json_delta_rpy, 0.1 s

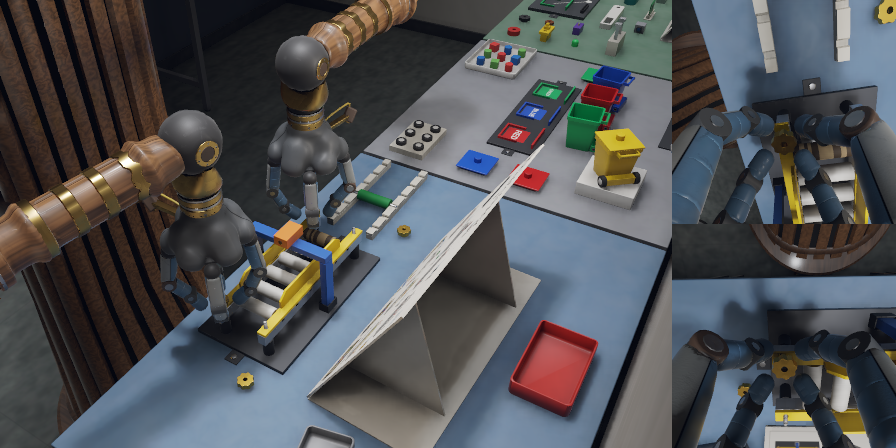R 352 -145 83, 0 0 -100, 71 70 0, 37, tips 0 -28 179, 28 0 178, 0 28 179, -29 0 179. L 350 110 83, 0 1 -100, 80 60 0, 37, tips 0 28 179, 28 1 179, 1 -28 179, -28 0 179. Base. Camera 917 -655 827, -43 64 -63, 84 54 -3

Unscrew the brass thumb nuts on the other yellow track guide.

{"right": {"position": {"x": 0.0, "y": -0.3, "z": 0.4}, "rotation": {"roll": 0.0, "pitch": 0.0, "yaw": -12.1}}, "left": {"position": {"x": -0.1, "y": 0.2, "z": -0.4}, "rotation": {"roll": -0.4, "pitch": -0.1, "yaw": -12.3}, "middle": {"middle_x": -1.1, "middle_y": 0.3, "middle_z": -0.1}}}
